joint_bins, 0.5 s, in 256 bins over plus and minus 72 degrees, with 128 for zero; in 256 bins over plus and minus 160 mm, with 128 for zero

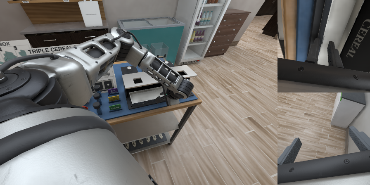R joints 124 76 -82 131 -114 102 -136, 413 -356 462, 77 -36 -53, -18 -92 36, 110. L joints 86 32 -118 96 56 -85 45, 488 248 53, 28 50 -82, 41 71 57, 20. Torso joints 487. Base. Head 45 46. Camera 97 57 511, 49 49 -72, 71 -71 0

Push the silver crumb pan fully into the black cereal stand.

128 128 128 128 128 128 128 255 130 128 129 131 129 125 129 45 128 128 128 128 128 128
